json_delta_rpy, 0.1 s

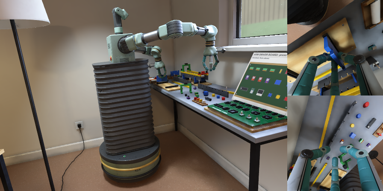R 553 -441 900, 0 0 -100, -100 0 0, 30, tips 0 -23 146, 20 11 146, -20 11 146. L 382 61 805, 18 9 -98, -1 100 8, 6, tips 0 15 146, 7 -6 144, -7 -6 143. Base. Camera -241 -1632 1093, 24 94 -24, 96 -27 -10

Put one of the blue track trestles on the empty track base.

{"left": {"position": {"x": -0.2, "y": 0.1, "z": -3.2}, "grip": 0.00}}
